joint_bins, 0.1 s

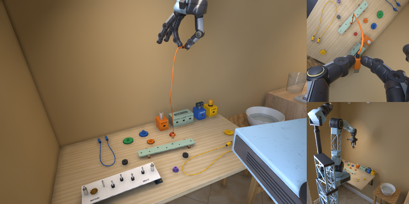R joints -46 -1 -17 115 5 56 -23, 511 274 512, 13 16 -98, 63 75 21, 9, tips 0 -17 175, 30 95 176, 0 15 177, -30 95 176. Torso joints 587. Camera -198 491 610, 90 -9 -43, -14 -99 -7

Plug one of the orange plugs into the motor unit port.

135 127 122 129 133 130 98 0 128 128 128 128 128 128 128 128 128 128 128 128 128
